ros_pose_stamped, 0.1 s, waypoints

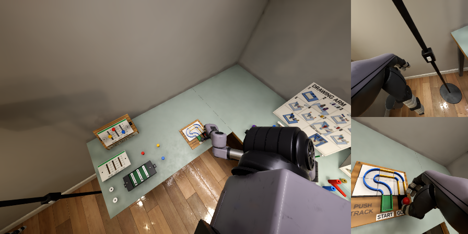R 167 -434 53, 0 0 -100, 50 -86 0, 32, tips 15 24 124, 23 70 125, 5 71 125, -11 40 65, -27 38 58. L 593 425 213, 0 0 -100, -100 0 0, 96, tips 15 12 123, 26 -105 124, 5 -106 125, -16 -106 122, -40 -102 103. Base. Camera 193 -55 882, 24 -40 -88, -86 -52 0
right_pose: {position: {x: 0.1673, y: -0.4336, z: 0.0534}, orientation: {x: -0.966, y: -0.260, z: 0.000, w: 0.001}}
right_gripper: {position: 0.0318}
right_thumb: {thumb_x: 0.0149, thumb_y: 0.0237, thumb_z: 0.1238}
right_index: {index_x: 0.0226, index_y: 0.0705, index_z: 0.1249}
right_middle: {middle_x: 0.0050, middle_y: 0.0706, middle_z: 0.1250}
right_ring: {ring_x: -0.0113, ring_y: 0.0397, ring_z: 0.0651}
right_little: {little_x: -0.0271, little_y: 0.0378, little_z: 0.0583}
left_pose: {position: {x: 0.5925, y: 0.4249, z: 0.2129}, orientation: {x: -0.707, y: 0.707, z: 0.000, w: 0.000}}
left_gripper: {position: 0.0960}
left_thumb: {thumb_x: 0.0150, thumb_y: 0.0120, thumb_z: 0.1231}
left_index: {index_x: 0.0259, index_y: -0.1054, index_z: 0.1244}
left_middle: {middle_x: 0.0050, middle_y: -0.1062, middle_z: 0.1253}
left_ring: {ring_x: -0.0161, ring_y: -0.1064, ring_z: 0.1217}
left_little: {little_x: -0.0397, little_y: -0.1020, little_z: 0.1032}
base: {forward: 0.0000, left: 0.0000, turn_left: 0.000}

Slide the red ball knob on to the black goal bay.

right_pose: {position: {x: 0.1691, y: -0.4340, z: 0.0996}, orientation: {x: -0.965, y: -0.260, z: 0.004, w: 0.001}}
right_gripper: {position: 0.0500}
right_thumb: {thumb_x: 0.0149, thumb_y: 0.0133, thumb_z: 0.1238}
right_index: {index_x: 0.0237, index_y: 0.0804, index_z: 0.1249}
right_middle: {middle_x: 0.0050, middle_y: 0.0805, middle_z: 0.1250}
right_ring: {ring_x: -0.0115, ring_y: 0.0396, ring_z: 0.0657}
right_little: {little_x: -0.0273, little_y: 0.0376, little_z: 0.0596}
left_pose: {position: {x: 0.5923, y: 0.4251, z: 0.2135}, orientation: {x: -0.707, y: 0.707, z: 0.000, w: 0.000}}
base: {forward: -0.0003, left: 0.0003, turn_left: 0.000}
